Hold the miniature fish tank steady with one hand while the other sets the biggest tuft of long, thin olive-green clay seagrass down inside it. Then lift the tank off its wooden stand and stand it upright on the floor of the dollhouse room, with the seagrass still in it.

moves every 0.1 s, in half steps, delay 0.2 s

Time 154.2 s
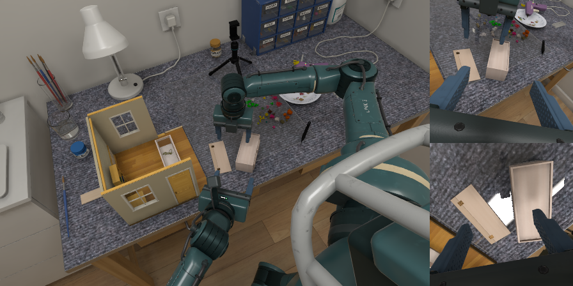C555 R504686378499600500597501476079e582623376 L499666333526544586596500471080e449646221

R519502496
R506500499
hold
hold
R500512500
R500526500
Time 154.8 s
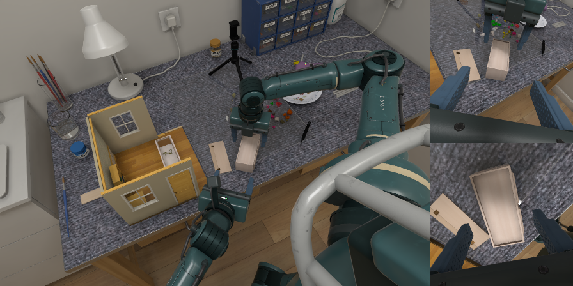C555 R512686376500600500596500473079e586620374 L499666333526544586596500471080e449646221

R499546498
R499558498
R499552498
R500536500500500500473
R500518500
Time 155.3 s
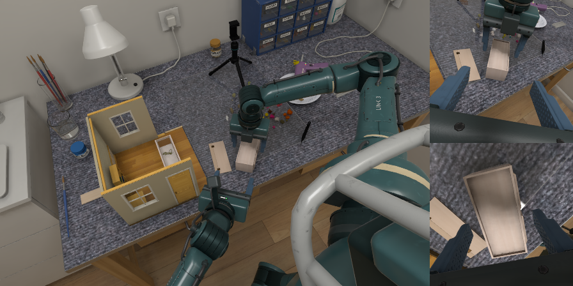C555 R512696375500600500596500473079e584622375 L499666333526544586596500471080e449646221

hold
hold
hold
hold
R500498500500500500492
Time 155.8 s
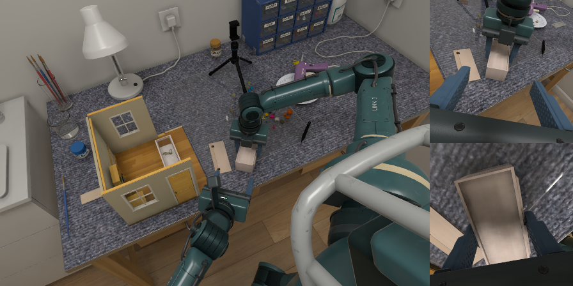C555 R512700375500600500596500473059e584623375 L499666333526544586596500471080e449646221

R504488502
R512478505500504500500
R524482509500524500500
R534492515500546500500
R541498518498558501500
R543500522500564500500
